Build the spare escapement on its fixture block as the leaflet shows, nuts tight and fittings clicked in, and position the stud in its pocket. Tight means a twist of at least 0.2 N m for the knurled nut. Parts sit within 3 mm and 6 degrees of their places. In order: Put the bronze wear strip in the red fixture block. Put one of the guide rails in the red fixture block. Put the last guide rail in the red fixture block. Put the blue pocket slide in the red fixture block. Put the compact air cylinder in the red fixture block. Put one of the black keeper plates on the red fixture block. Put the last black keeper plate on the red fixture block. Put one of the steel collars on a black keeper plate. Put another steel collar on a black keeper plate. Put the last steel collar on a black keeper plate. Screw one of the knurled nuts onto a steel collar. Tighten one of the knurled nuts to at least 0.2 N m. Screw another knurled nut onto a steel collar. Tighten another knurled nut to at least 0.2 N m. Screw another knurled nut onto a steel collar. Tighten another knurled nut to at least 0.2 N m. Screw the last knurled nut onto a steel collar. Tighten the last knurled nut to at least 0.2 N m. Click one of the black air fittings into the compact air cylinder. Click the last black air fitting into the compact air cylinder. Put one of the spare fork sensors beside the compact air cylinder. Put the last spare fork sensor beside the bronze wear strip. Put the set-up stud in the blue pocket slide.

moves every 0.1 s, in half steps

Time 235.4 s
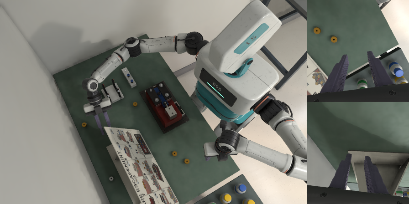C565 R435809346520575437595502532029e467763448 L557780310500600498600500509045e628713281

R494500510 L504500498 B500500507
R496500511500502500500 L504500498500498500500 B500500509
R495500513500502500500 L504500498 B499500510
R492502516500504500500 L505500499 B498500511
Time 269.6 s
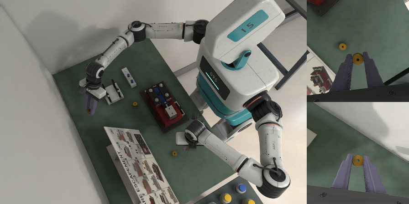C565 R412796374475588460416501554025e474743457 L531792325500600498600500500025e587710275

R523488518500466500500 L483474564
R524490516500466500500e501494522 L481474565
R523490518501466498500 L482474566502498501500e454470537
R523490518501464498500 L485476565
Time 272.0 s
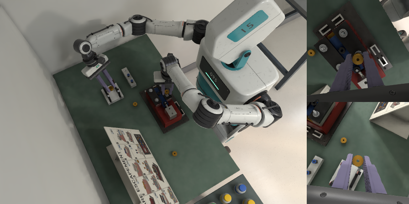C565 R438783397537588471436501423025e474738462 L509792397500600499600500504025e540703330

hold
hold
L500500500
L502502501
hold
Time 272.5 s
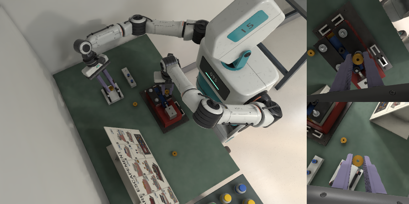C565 R438783397536588471436501423025e474738462 L509792397500600499600500504025e540703330

L503502499
hold
hold
hold
L502502501
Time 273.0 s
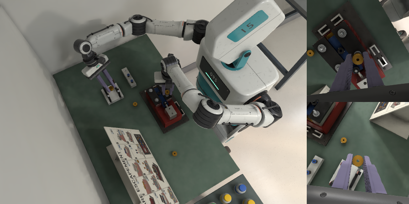C565 R438783397536588471436501423025e474738462 L509792397500600499600500504025e541703330

L502504501
L500506500
L500504500
L500504500
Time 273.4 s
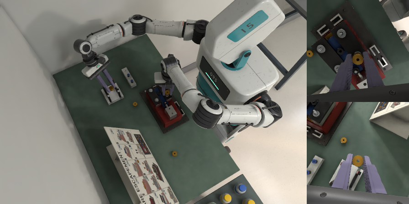C565 R438783397536588471436501423025e474738462 L509793397500600499600500504025e540703330

L500504500
hold
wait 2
L501502498
hold
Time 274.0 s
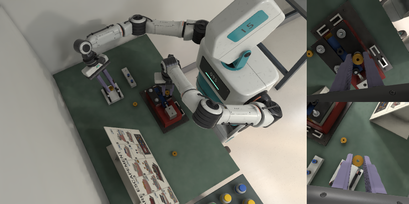C565 R438783397536588471436501423025e474738462 L509794397500600499600500504025e540704330

L501502498
L500504500
hold
hold
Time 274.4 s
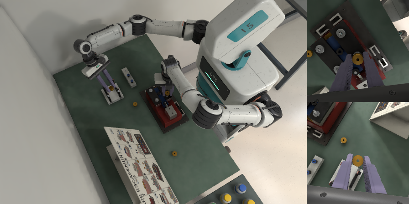C565 R438783397536588471436501423025e474738462 L509795397500600499600500504025e540704330

hold
L500500500
L500502500
L502504501
L502504501
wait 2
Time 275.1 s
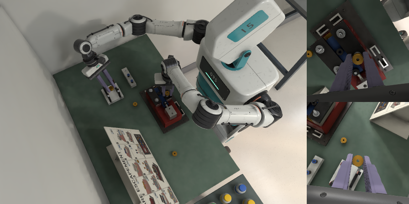C565 R438783397536588471436501423025e474738462 L509795397500600499600500504025e540704330

L502504501500534500500
L502504501500568500500
L502504501500586500500
L502504501500596500500
